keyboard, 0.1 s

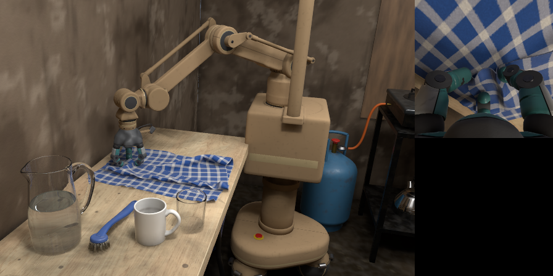R -258 570 1283, 0 100 0, 18 0 -98, 46, tips 0 -32 120, 30 17 120, -29 17 120. Camera 592, 1 35 94, 100 -4 0

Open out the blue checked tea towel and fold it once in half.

> s1 x19
